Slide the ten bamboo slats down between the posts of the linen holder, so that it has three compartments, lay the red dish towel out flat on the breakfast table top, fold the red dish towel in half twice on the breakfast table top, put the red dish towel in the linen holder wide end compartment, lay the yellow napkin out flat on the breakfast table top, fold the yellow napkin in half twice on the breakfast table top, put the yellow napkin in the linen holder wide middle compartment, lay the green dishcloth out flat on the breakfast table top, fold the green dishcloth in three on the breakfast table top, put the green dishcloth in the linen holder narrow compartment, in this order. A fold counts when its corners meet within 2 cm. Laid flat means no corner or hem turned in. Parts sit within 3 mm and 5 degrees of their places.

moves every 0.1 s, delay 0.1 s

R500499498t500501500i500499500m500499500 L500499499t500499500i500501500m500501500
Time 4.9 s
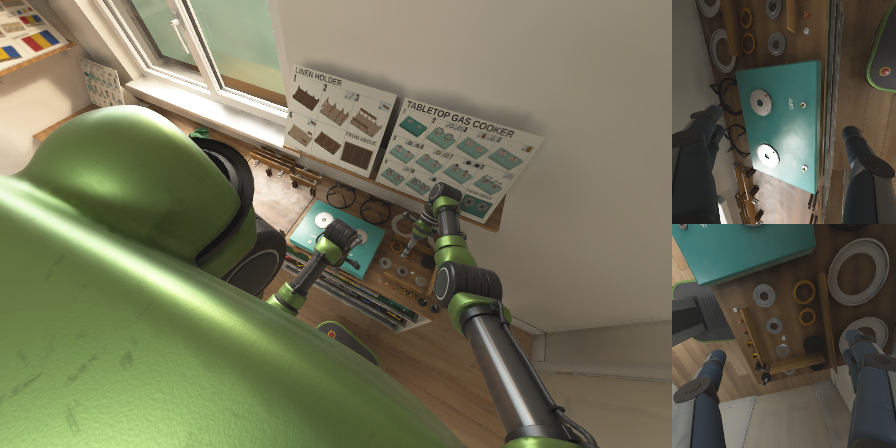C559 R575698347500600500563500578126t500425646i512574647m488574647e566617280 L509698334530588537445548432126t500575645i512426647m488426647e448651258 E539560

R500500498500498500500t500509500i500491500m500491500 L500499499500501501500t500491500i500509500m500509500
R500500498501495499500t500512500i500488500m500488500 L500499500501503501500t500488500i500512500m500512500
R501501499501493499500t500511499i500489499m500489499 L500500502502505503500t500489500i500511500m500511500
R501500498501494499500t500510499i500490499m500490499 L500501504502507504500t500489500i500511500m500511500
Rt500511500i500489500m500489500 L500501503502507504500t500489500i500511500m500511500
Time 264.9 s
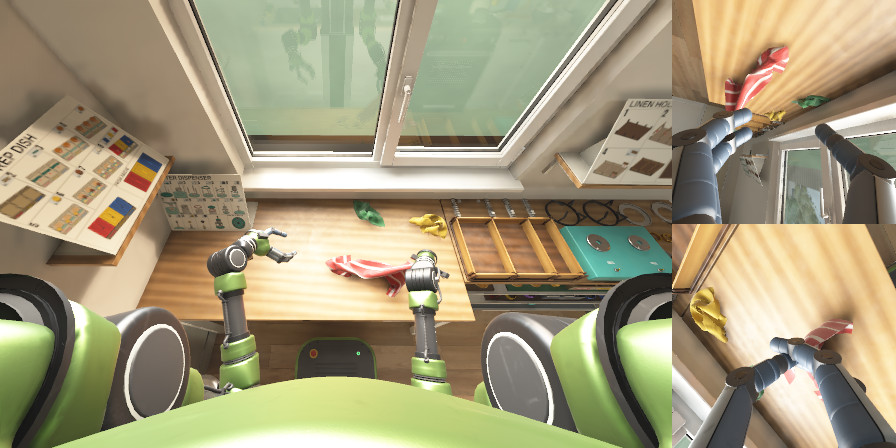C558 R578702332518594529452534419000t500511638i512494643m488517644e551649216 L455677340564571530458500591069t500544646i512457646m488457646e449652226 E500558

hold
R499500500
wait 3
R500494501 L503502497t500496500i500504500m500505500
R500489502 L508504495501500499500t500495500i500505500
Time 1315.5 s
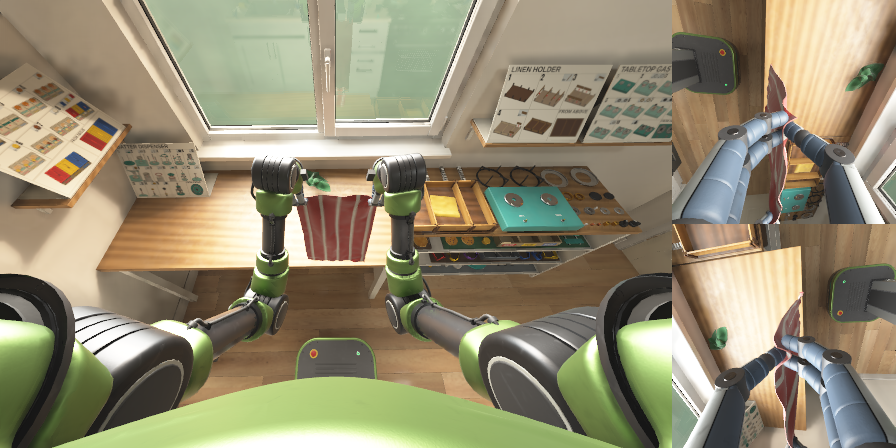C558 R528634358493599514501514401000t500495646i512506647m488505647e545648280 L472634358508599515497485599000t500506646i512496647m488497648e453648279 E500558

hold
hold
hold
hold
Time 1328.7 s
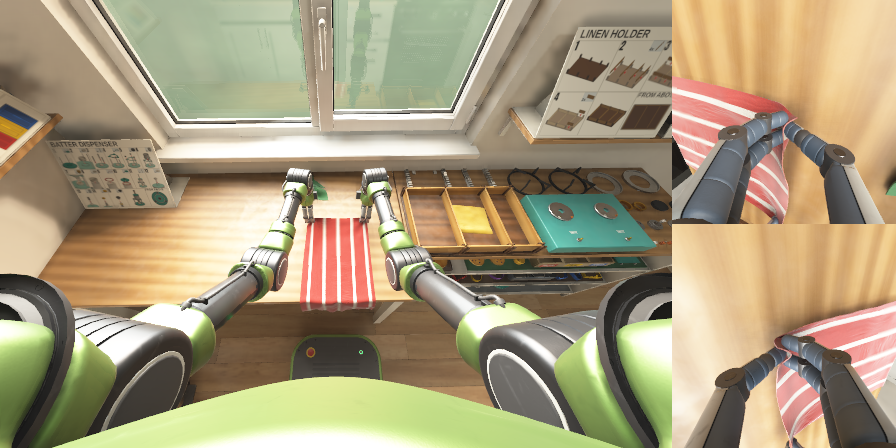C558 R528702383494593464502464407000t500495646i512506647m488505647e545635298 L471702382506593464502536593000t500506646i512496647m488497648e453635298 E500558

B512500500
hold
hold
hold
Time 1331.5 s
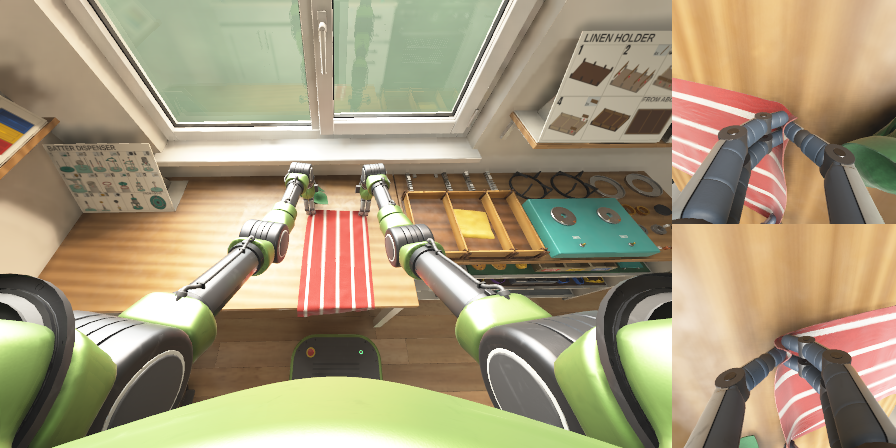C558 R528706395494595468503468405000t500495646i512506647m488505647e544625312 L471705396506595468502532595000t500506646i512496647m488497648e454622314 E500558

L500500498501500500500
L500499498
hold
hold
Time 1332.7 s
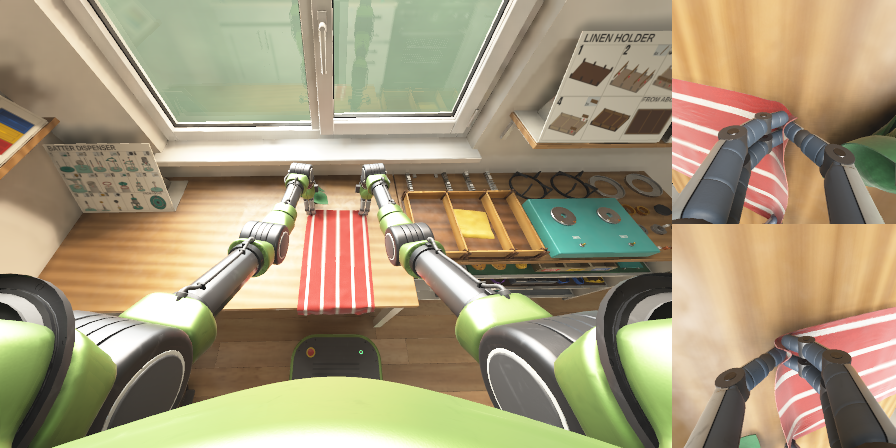C558 R528706396494595469503469405000t500495646i512506647m488505647e544624313 L471705396506595469502531595000t500506646i512496647m488497648e454623313 E500558

R500499498
hold
R500499499502500500500t500526483i500478488m500480488 L499499499501500500500t500491495i500507496m500508495
R500499500504501500500t500508493i500494495m500495495 L499499501503499500500t500502498i500496499m500496498
R500498502507501500500t500487499i500513499m500514499 L499499503507499500500t500516500i500484500m500482500
R500498504511501500500t500481500i500519499m500520500 L499499504511499500500t500520501i500479501m500484500
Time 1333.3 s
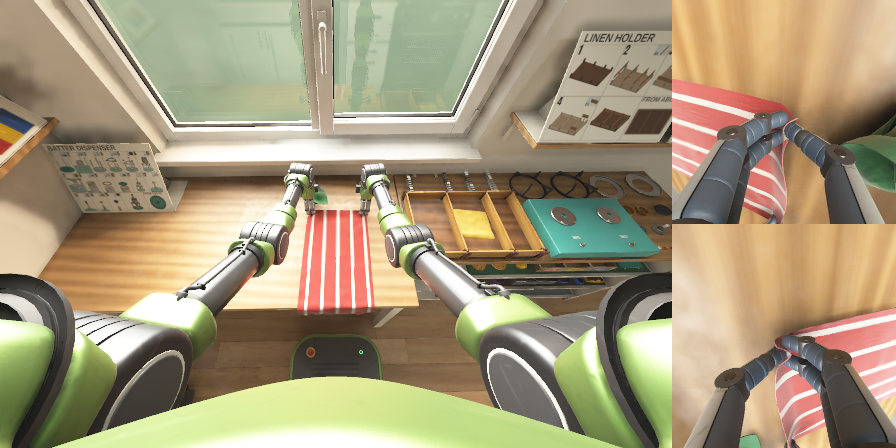C558 R528706396494595470502470405000t500495645i512506647m488505647e544625312 L471705396506595470502530595000t500507645i512495646m488496647e454623313 E500558

R500498505513501500500t500477501i500520500m500522501 L500499504514499500500t500517501i500482500m500481500
R500498504515501500500t500487501i500511501m500512501 L500498503515499500500i500491500m500489500
R500496502514501500500m500504500 L500496502514499500500t500503500m500494500
R501495500512501500500t500500501 L500495501512499500500
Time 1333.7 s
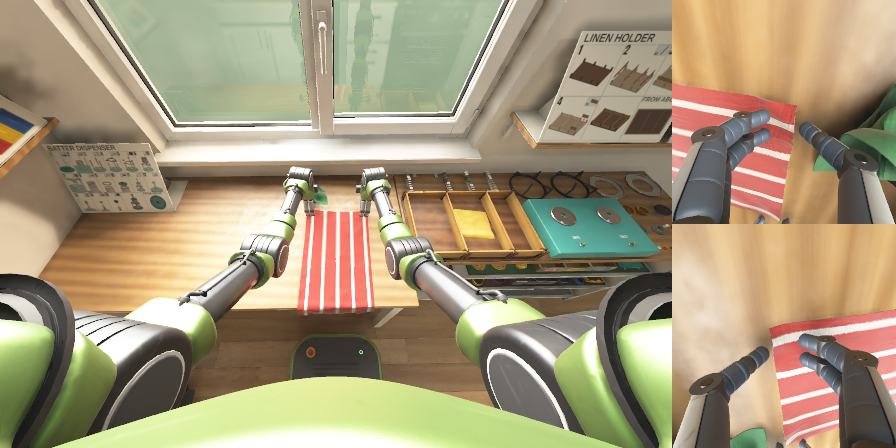C558 R528705398493598482501482402035t500473645i512525646m488526647e545631306 L471705398506598482501518598033t500526646i512475647m488476647e453630306 E500558

R500492499509500500500t500501500i500499500 L500492500509500500500
R500489499507500500500 L500488499507500500500
R499484498506500500500 L500484498506500500500
R500480495506500500500 L499480495506499500500
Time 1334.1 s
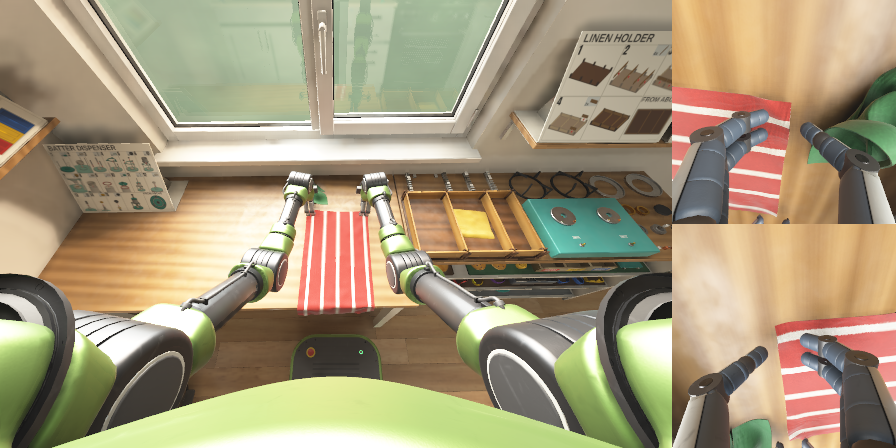C558 R528703399493600494501494400035t500474645i512526647m488526646e545637299 L471703399506600494500506600035t500527646i512475647m488475647e453636300 E500558

R500476490505500500500 L499476491505499500500
R500473486505500500500 L498472487505500500500
R499472484504501500500 L499471485504500500500
R499474486504501500500 L499474486504500500500
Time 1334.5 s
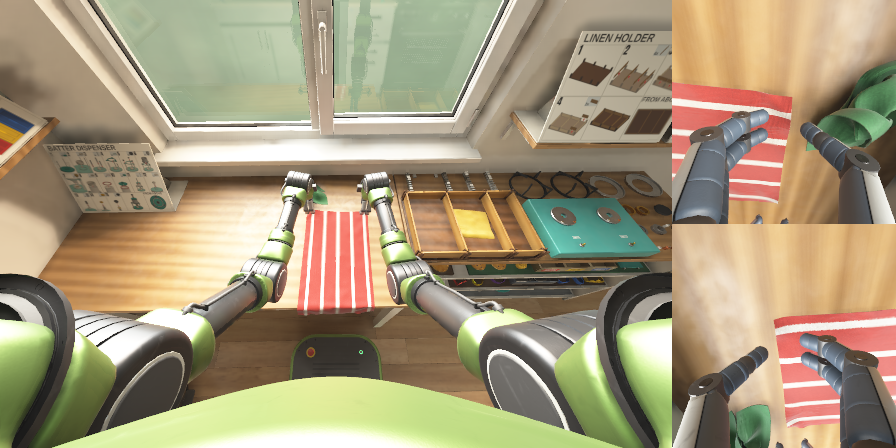C558 R528697397493600500501500400035t500474645i512526647m488526646e546641293 L470697397507600500500500600035t500527646i512475647m488475647e452640294 E500558

R499480489 L499480489
R500488493
hold
hold
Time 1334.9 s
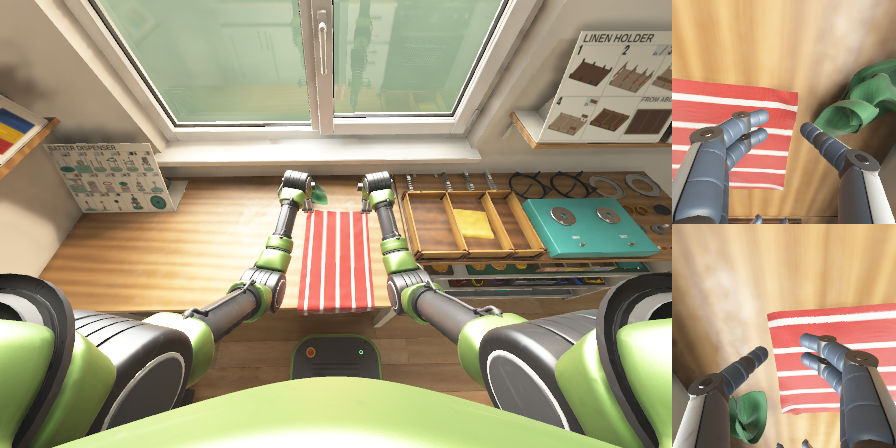C558 R528690393493600503500503400035t500474645i512525647m488526646e546643289 L470690394507600503499497600035t500527646i512475647m488475647e451643290 E500558

hold
hold
B496500500
B484500501
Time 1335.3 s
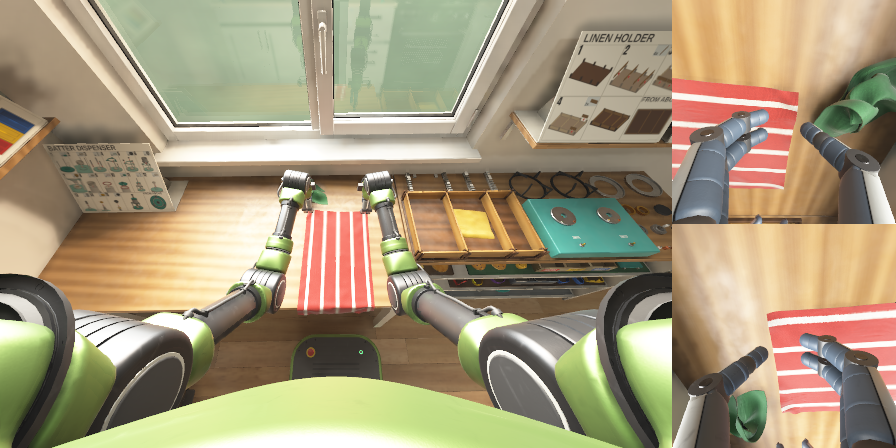C558 R528690393493600503500503400035t500474645i512525647m488526646e546643288 L470690394507600503500497600035t500527646i512475647m488475647e451643289 E500558

B467500501
B453500502
B447499502
B450499502
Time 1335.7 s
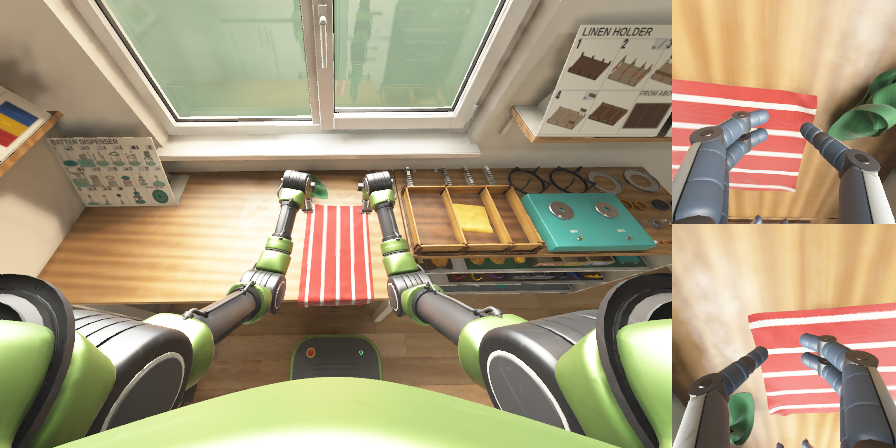C558 R528690391493600502500502400035t500474645i512525647m488526646e546644285 L470690392507600503500497600035t500527646i512475647m488475647e451643286 E500558

B460500501
B476500501
hold
hold
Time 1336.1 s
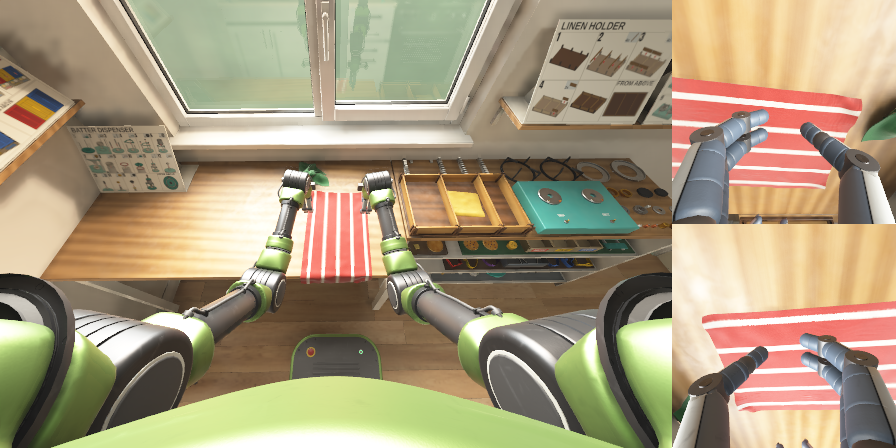C557 R528689395493600504500504400035t500474645i512525647m488526646e546643292 L470689396507600504500496600035t500527646i512475647m488475647e451643293 E500558

hold
hold
hold
hold
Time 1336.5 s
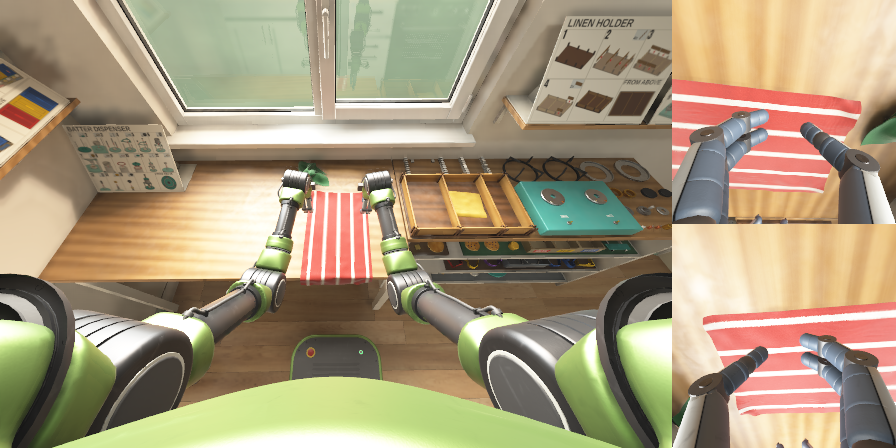C558 R528690392493600503500503400035t500474645i512525647m488526646e546643287 L470690393507600503500497600035t500527646i512475647m488475647e451642288 E500558

hold
hold
hold
hold
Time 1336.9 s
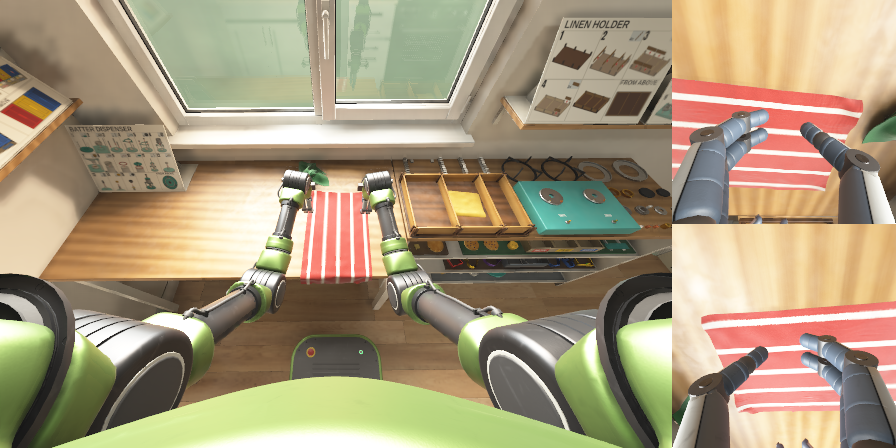C558 R528690393493600503500503400035t500474645i512525647m488526646e546643289 L470689394507600503500497600035t500527646i512475647m488475647e451643290 E500558

hold
hold
hold
R499498492501500501500t500496500i500503500m500503500 L500498492501500499500t500503500i500497500m500497500
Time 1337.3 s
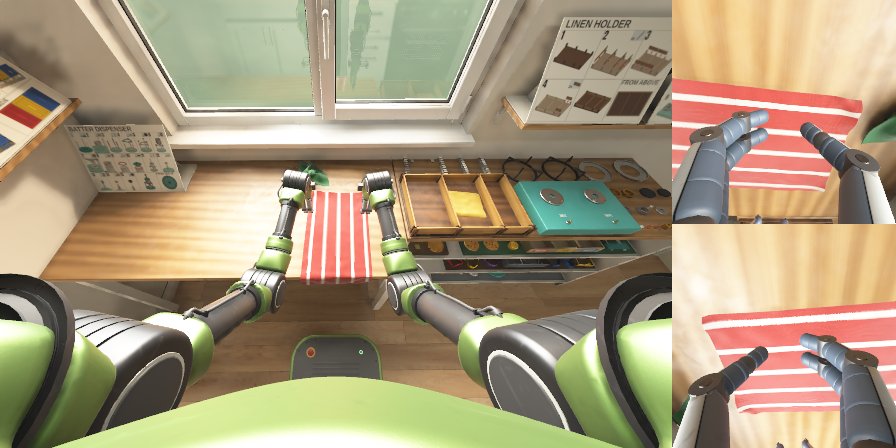C558 R528690393493600503500503400035t500474645i512525647m488526646e546643288 L470689394507600503500497600035t500527646i512475647m488475647e451643289 E500558

R498497484502501501500t500488500i500512500m500511500 L500496484502500499500t500511500i500488500m500488500
R496495470504501503500t500480500i500520500m500519500 L500494470504499497500t500519500i500480500m500480500
R494493458506502503500t500476500i500524500m500524500 L501493458506499496500t500524500i500476500m500476500
R492494450507502504500t500483500 L502493449507499496500
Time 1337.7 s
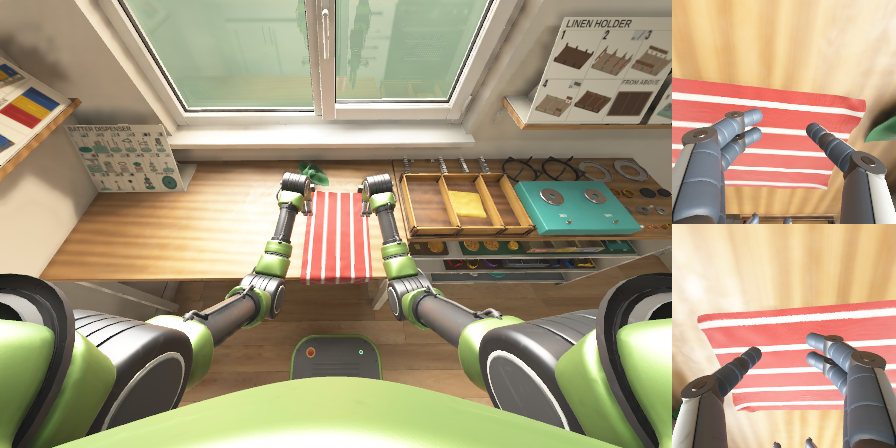C558 R528689389492600505499505400056t500463646i512536647m488535647e547646283 L470689390508600505499495600055t500537646i512465647m488465647e451645284 E500558

R491495447508502504500 L502494446507499496500
R491497445507502505500 L501496445507499496500
R492498444507502505500 L499498445507498495500
R493499443508501503500 L498500443508498496500
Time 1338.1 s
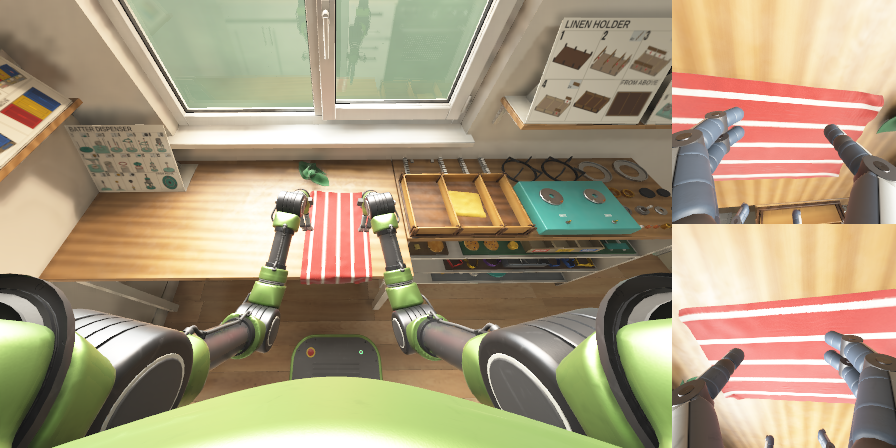C558 R525687374488598513496513401089t500446646i512552647m488553647e549652266 L471687375512598513498487599089t500554646i512448647m488448647e448652267 E500558

R494499441509501502500 L498501441509498498500
R496501437510501501500 L499504438510499499500
R498504434510502500500 L499506435511499500500
R500508432511502500500 L500508434511499500500
